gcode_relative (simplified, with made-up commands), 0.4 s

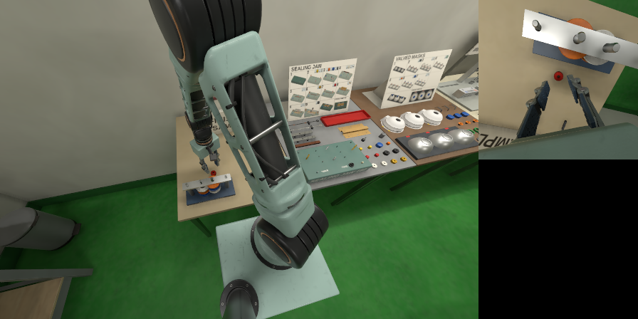R 395 155 76, -1 0 -100, -50 86 0, 46. Base. Camera -11 119 704, 54 -13 -83, -23 -97 0

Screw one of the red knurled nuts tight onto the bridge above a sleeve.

G91 G1 X0.5 Y-0.1 Z-17.1
